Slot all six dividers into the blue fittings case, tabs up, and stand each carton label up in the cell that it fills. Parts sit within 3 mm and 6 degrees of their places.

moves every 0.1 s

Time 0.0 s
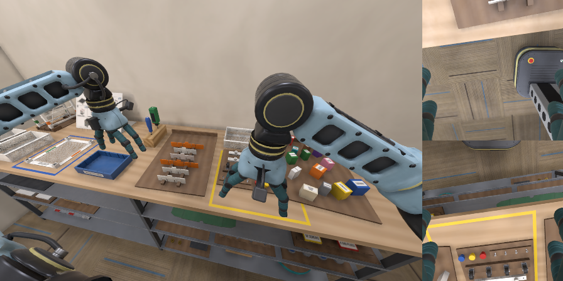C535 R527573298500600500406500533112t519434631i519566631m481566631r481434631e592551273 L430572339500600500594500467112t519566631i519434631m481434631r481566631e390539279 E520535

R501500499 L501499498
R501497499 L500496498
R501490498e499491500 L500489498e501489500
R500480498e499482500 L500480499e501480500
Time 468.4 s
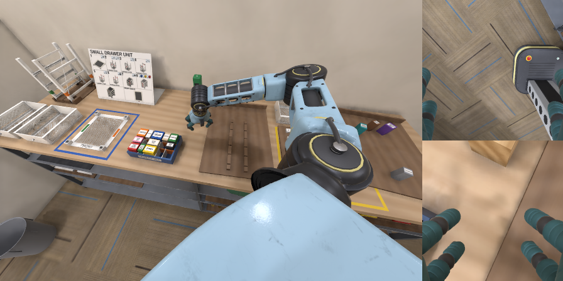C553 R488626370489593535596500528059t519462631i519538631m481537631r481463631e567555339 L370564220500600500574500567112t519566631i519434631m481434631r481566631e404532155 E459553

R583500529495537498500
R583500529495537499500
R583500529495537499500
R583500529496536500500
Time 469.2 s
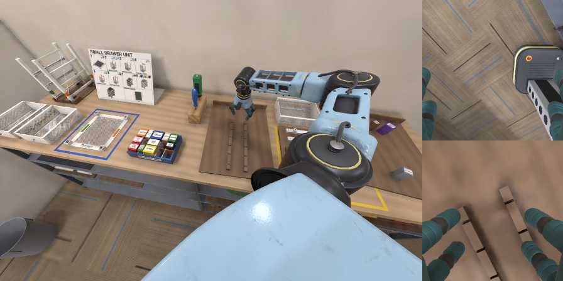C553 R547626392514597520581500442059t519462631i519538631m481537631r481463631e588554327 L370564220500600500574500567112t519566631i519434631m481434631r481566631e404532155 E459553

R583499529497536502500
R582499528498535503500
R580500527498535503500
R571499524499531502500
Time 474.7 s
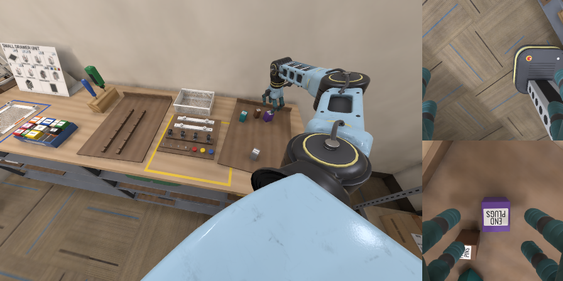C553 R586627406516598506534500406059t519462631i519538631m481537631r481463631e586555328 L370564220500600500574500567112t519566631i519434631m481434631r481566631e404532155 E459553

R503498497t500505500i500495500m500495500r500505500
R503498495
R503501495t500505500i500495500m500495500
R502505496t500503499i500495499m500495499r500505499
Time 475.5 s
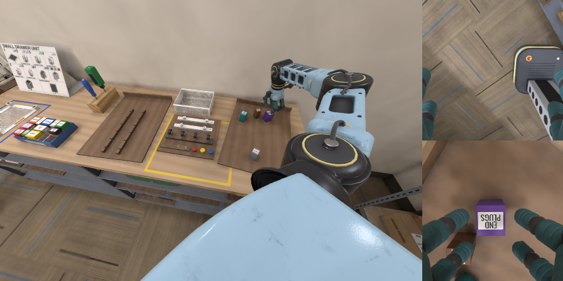C553 R587628405516598506534500406043t519470631i519529631m481529631r481471631e587555328 L370564220500600500574500567112t519566631i519434631m481434631r481566631e404532155 E459553

hold
R500499499
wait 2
R500498499
hold
R500498499
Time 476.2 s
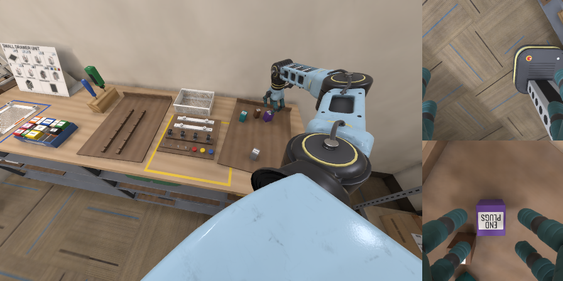C553 R587628405516598506534500406046t519469631i519531631m481531631r481469631e587555328 L370564220500600500574500567112t519566631i519434631m481434631r481566631e404532155 E459553

hold
hold
R501511500
R501522501
R501530501500499500500
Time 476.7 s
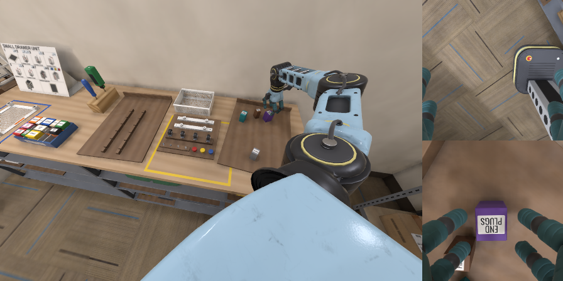C553 R587633405516599506534500406046t519469631i519531631m481531631r481469631e585556329 L370564220500600500574500567112t519566631i519434631m481434631r481566631e404532155 E459553

R500529500
R500520499
R501510499
hold
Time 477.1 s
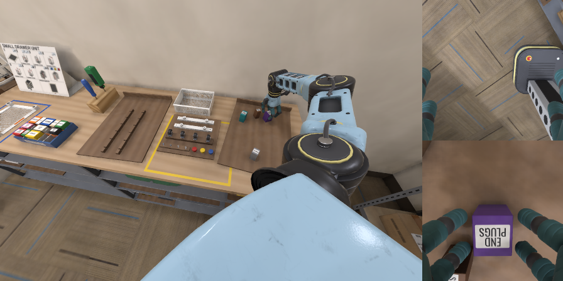C553 R587639405516599506535500406046t519469631i519531631m481531631r481469631e583558330 L370564220500600500574500567112t519566631i519434631m481434631r481566631e404532155 E459553

hold
hold
Rt500505500i500495500m500495500r500505500
hold
Rt500505500m500495500r500505500
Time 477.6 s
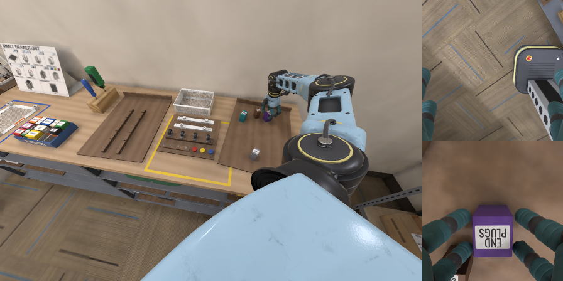C553 R587639405516598506535500406039t519473631i519528631m481528631r481472631e582558330 L370564220500600500574500567112t519566631i519434631m481434631r481566631e404532155 E459553

Rt500505500i500495500m500495500r500505500
Rt500505500i500495500m500495500r500505500
Rt500502500i500495500m500495500r500505500
Rt500504499i500494499m500494499r500506499
Rt500510497i500485495m500485495r500515495
Rt500516494i500476491m500476491r500524491
Rt500516494i500475490m500475490r500525490
Ri500476491
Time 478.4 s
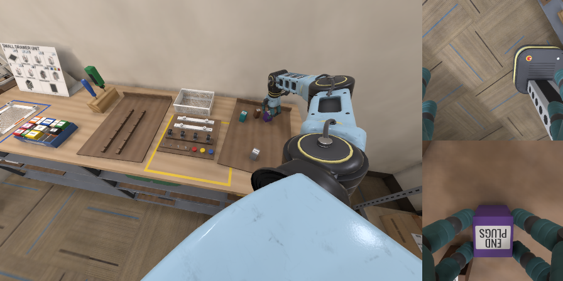C553 R587639405516598506535500406031t519477630i519524631m481524631r481477631e582558330 L370564220500600500574500567112t519566631i519434631m481434631r481566631e404532155 E459553

hold
R500496499
R500486499
R498473498
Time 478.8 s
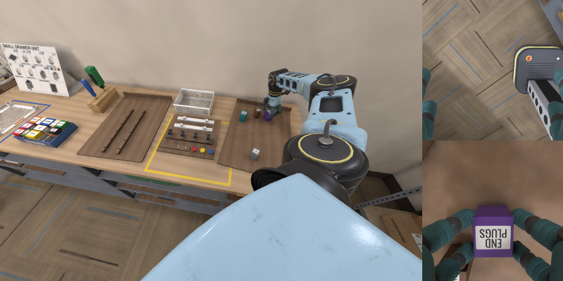C553 R587637405516598506534500406031t519477630i519524631m481524631r481477631e583558330 L370564220500600500574500567112t519566631i519434631m481434631r481566631e404532155 E459553

R489456494500497500500
R477445488500494500500
R459448481500489500500
R443461474500485500500
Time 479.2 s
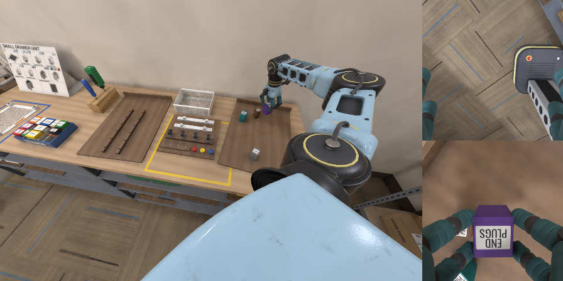C553 R578621401516598508542500409031t519477630i519524631m481524631r481477631e589553325 L370564220500600500574500567112t519566631i519434631m481434631r481566631e404532155 E459553

R431477469500482500500
R425489467499481500500
R424496465499480500500
R423499465499480501500
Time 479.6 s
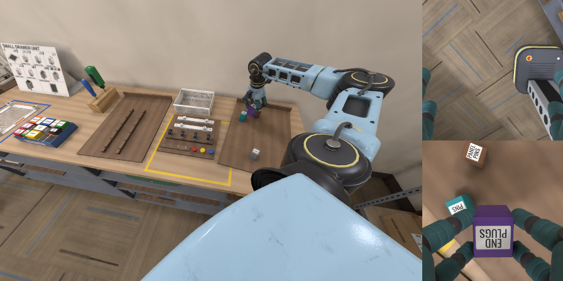C553 R554617391515598512561500421031t519477630i519524631m481524631r481477631e592552323 L370564220500600500574500567112t519566631i519434631m481434631r481566631e404531155 E459553

R423500465499480501500
R422500465499480501500
R422500465499480501500
R422500464499480501500e469504523
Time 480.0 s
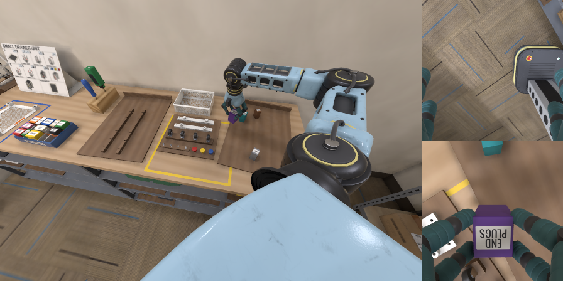C553 R528617379512598514578500437031t519477630i519524631m481524631r481477631e586554328 L370564220500600500574500567112t519566631i519434631m481434631r481566631e404532155 E459553

R423500465499479501500e463502524
R424499465499479501500
R424499465499480500500
R424499465500480501500
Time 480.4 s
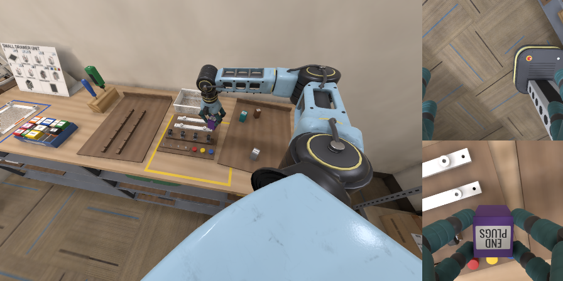C553 R505617369508598516589500455031t519477630i519524631m481524631r481477631e572555336 L370564220500600500574500567112t519566631i519434631m481434631r481566631e404532155 E459553

R425500466500480501500
R430500468500481501500
R443500474499485501500
R459500480500489501500
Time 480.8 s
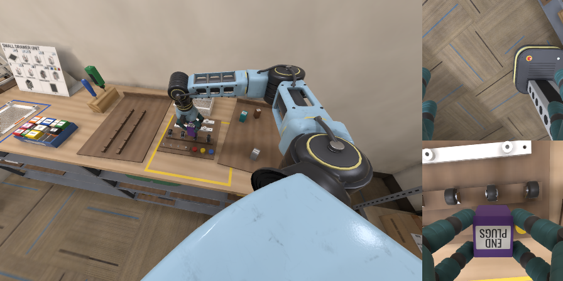C553 R479617358505598517597499477031t519477630i519524631m481524631r481477631e554557341 L370564220500600500574500567112t519566631i519434631m481434631r481566631e404532155 E459553

R477500489500494501500
R490499494500497501500
R498499498
hold
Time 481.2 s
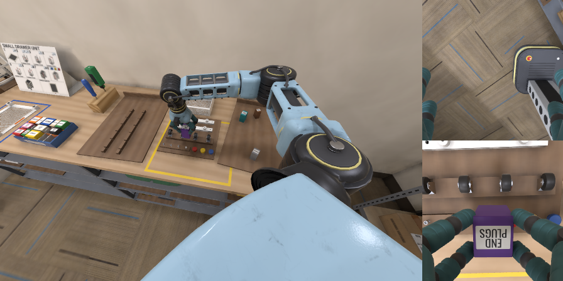C553 R475617356503598517598500481031t519477630i519524631m481524631r481477631e549557342 L370564220500600500574500567112t519566631i519434631m481434631r481566631e404532155 E459553

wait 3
R502500500
R502500501
hold
hold
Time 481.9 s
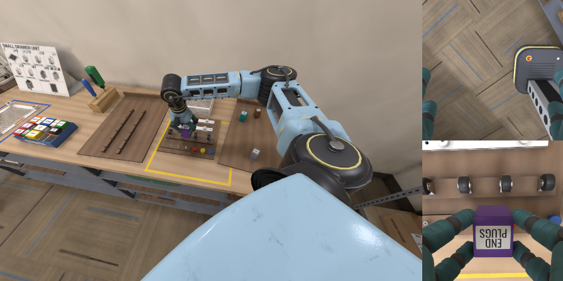C553 R475617356503599517598500481031t519477630i519524631m481524631r481477631e549557342 L370564220500600500574500567112t519566631i519434631m481434631r481566631e404532155 E459553

hold
hold
B503502500
B508507500
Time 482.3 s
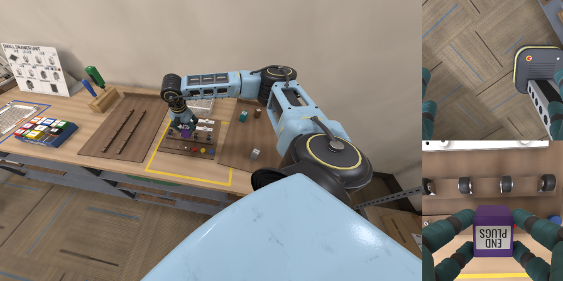C553 R475617356503599517598500481031t519477630i519524631m481524631r481477631e549557342 L370564220500600500574500567112t519566631i519434631m481434631r481566631e404532155 E459553

Rt500514496m500475490 B514512500
B520517500
B526521500
B531525500
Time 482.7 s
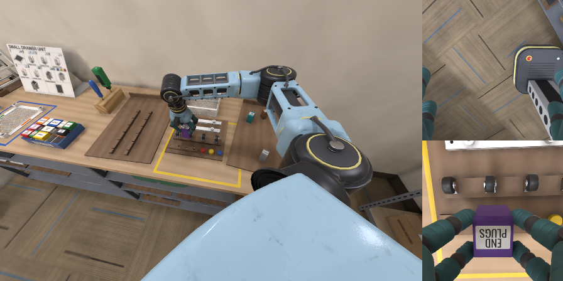C553 R474618356503599517598500481031t519477630i519524631m481524631r481477631e549557342 L370564220500600500574500567112t519566631i519434631m481434631r481566631e404532155 E458553

B535529500
R501499499 B540533500
B544537500
B547539500
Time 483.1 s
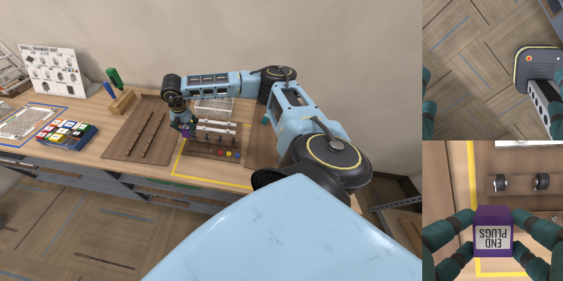C553 R475617356503599517598500481031t519477630i519524631m481524631r481477631e552557341 L370564220500600500574500567112t519566631i519434631m481434631r481566631e407532155 E458553

B550541500
B552544500
B554545500
B555546500
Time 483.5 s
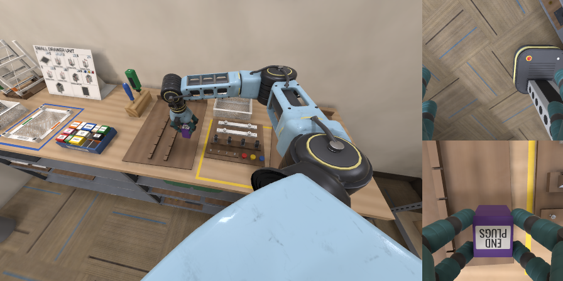C553 R475617356503599517598500481031t519477630i519524631m481524631r481477631e553557341 L370564220500600500574500567112t519566631i519434631m481434631r481566631e408532155 E459553

B556546501
B555546500
B554545500
B553544500
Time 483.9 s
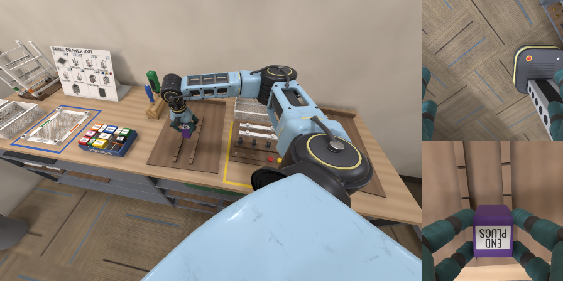C553 R475618356503599517598500481031t519477630i519524631m481524631r481477631e550557342 L370565220500600500574500567112t519566631i519434631m481434631r481566631e405532155 E459553

B551542500
B548539500
B544537500
B541534500
